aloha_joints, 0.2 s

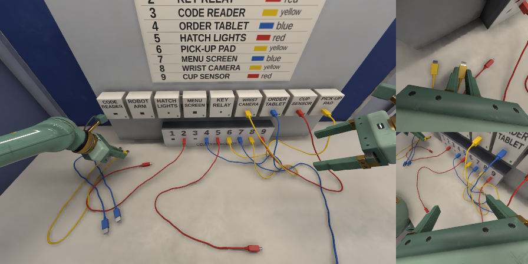R joints -42 79 64 130 132 -79 -5, 392 -323 211, 35 54 -77, 83 -55 0, 108. L joints 82 65 -87 107 96 -58 12, 531 269 51, 35 -35 -87, -72 -70 0, 16. Torso joints 279. Base. Head -3 44. Camera 173 -4 497, 72 -4 -70, -5 -100 0
[1.423, 1.140, -1.511, 1.873, 1.673, -1.016, 0.204, 0.14, -0.740, 1.375, 1.119, 2.270, 2.308, -1.383, -0.082, 0.98, 0.279, 0.000, 0.000, 0.000, -0.053, 0.769]

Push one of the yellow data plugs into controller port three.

[1.429, 1.169, -1.511, 1.996, 1.646, -1.043, 0.264, 0.00, -0.740, 1.375, 1.119, 2.270, 2.308, -1.383, -0.082, 0.98, 0.279, 0.000, 0.000, 0.000, -0.053, 0.769]
